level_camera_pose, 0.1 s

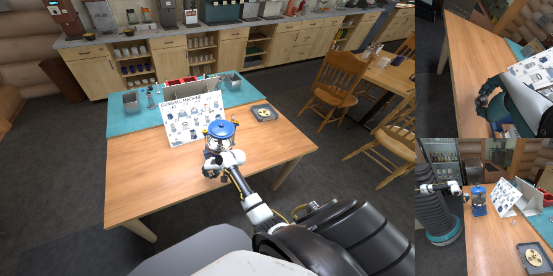R 16 759 414, -1 100 0, -94 -1 35, 23, tips 15 27 124, 24 65 125, 6 65 125, -10 42 57, -22 41 52. Base. Head -25 48. Camera 839, 0 74 67, 100 0 0
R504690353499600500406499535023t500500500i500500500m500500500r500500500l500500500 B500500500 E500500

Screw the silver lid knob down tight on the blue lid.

R505676356500600500404500528008t502518495i498489497m500492497 E501500
